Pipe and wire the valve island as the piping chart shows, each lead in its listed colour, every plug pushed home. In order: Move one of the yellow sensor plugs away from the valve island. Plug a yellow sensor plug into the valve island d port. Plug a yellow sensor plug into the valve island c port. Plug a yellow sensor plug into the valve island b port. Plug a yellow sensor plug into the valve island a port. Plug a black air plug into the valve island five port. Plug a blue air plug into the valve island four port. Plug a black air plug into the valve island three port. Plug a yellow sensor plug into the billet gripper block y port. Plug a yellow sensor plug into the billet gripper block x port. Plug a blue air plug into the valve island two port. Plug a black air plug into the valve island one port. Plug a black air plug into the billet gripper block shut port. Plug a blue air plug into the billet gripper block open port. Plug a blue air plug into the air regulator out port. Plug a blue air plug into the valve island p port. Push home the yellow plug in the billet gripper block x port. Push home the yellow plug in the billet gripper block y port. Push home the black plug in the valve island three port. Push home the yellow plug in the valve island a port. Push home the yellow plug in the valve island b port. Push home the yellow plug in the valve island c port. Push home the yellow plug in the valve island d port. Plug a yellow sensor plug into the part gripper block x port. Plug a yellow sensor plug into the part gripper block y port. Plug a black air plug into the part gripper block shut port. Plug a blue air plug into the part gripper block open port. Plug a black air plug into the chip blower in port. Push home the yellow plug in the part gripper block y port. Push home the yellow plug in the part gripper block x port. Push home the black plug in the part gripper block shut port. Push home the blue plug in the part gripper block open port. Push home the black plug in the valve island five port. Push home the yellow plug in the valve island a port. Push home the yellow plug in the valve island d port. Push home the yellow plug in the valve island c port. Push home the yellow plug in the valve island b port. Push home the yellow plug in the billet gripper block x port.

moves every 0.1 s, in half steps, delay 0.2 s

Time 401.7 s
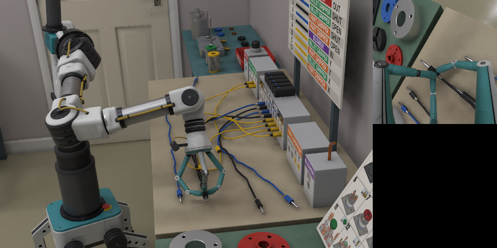C527 R501720549505586449487552585004t500499656i512504666m488502666e405663576

Rt500495505m511499493
Ri490498494
hold
Rt500501500i490497493
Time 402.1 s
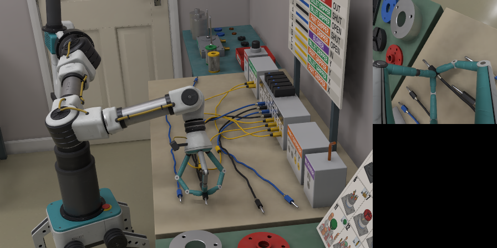C527 R501720549504586449487552585007t500495659i512504666m488502667e405663576

Ri490497494m511498493
Rt500502498m511497493
Rt500503498i489496493
Rm511496492
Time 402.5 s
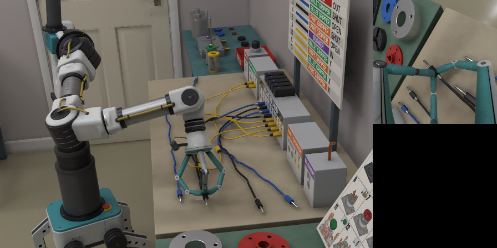C527 R501720549504586449487552585008t500494660i512504666m488503666e405663576

Ri488495493m512496492
hold
R495494504
R487488508
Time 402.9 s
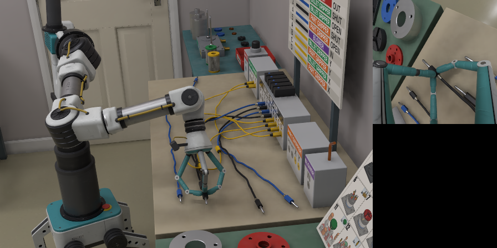C527 R501720549504586449487552585007t500496658i512504666m488502666e405663576

R475478519496500499500m512496493
R459464535493500500500
R448452552489498498500i489495493e466468494
R440442568489496498500t500499502i487496492m513497491e462442492
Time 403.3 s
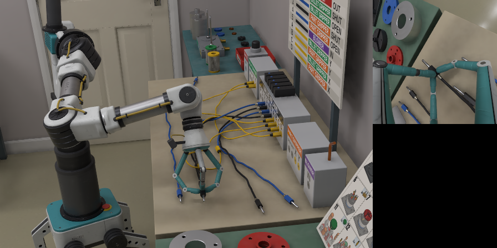C527 R499718550505585448487553584007t500496658i512504666m488502666e404663576

R440440585489492498500e470418492
R454442601491488499500i488496492e486414493
R466452612494486501500e508416496
R484456621499482502500m513498492e530420498
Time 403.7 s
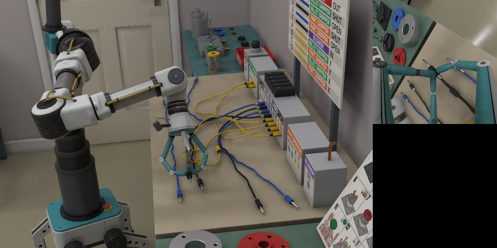C527 R490708562508581442485558580007t500495658i512504666m488502666e397655575

R493462625499480502500t500500502e548424501
R501466628502476501500e557436505
R506472627502474501500e565448507
R515476621502472501500m513497491e572474507
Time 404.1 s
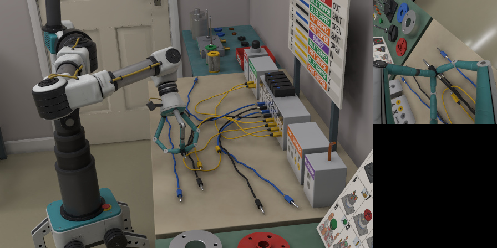C527 R487701583514580442476560576007t500495659i512504666m488502667e400641574

R524482615500468500500e577494508
R537490607500464500500
R548496602500462500500i488496493
R553498598502460501500
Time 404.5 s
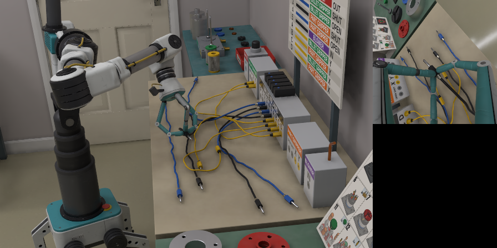C527 R492697604524580445463560571007t500495659i512504666m488502667e413635575

R555498597502458501500
R555498597500458500500
R555498597501458498500m512497492
R555500597501458498500
